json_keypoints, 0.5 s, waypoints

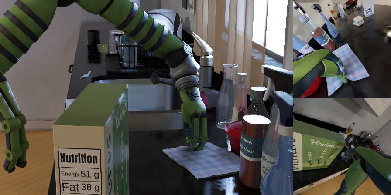R 571 2 1168, 0 0 -100, 100 0 0, 118, tips 15 -28 141, 23 110 144, 6 110 144. L 450 690 930, 0 0 -100, -90 44 0, 6, tips 15 -31 146, 22 -51 142, 6 -52 142. Camera 1127 -334 1408, -61 75 -27, 78 63 0
{"right": {"points": [571.4, 2.6, 1287.8, 502.1, 2.4, 1167.9, 640.2, 2.5, 1167.6], "thumb": [15.1, -27.7, 140.8], "index": [23.2, 110.2, 143.8], "middle": [6.2, 110.4, 143.8]}, "left": {"points": [450.1, 690.6, 1049.5, 438.5, 696.1, 929.5, 461.4, 684.8, 929.5], "thumb": [15.1, -30.8, 146.4], "index": [22.2, -50.6, 142.3], "middle": [6.4, -52.0, 142.0]}}

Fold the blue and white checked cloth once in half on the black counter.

{"right": {"points": [571.3, 3.1, 1287.5, 502.1, 2.9, 1167.6, 640.2, 3.0, 1167.5]}, "left": {"points": [426.7, 655.0, 1073.2, 409.3, 656.4, 954.1, 428.7, 651.6, 952.9], "thumb": [15.3, -44.8, 145.5], "index": [21.3, -44.4, 139.9], "middle": [5.9, -48.7, 141.2]}}
